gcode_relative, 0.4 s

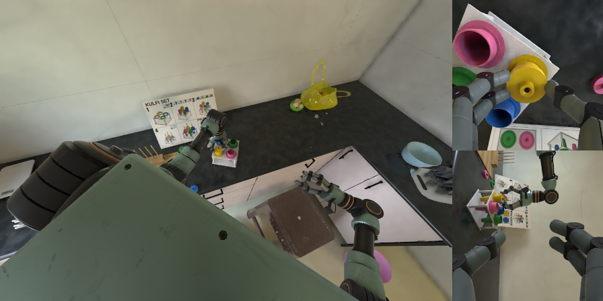R 479 -103 251, 0 100 0, 0 0 100, 52, tips 0 -35 146, 12 34 147, -12 34 147. L 490 325 127, -1 1 -100, -81 59 1, 39, tips 0 29 145, 12 -28 146, -12 -28 146. Base. Head 32 57. Camera 113 37 837, 46 29 -84, 53 -85 0

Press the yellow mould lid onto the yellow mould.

T1 G91 G1 X0.0 Y0.0 Z0.0 A0.0 B0.0 C0.0 S52.9
T2 G91 G1 X-0.3 Y0.2 Z-2.6 A0.0 B0.0 C0.0 S24.5
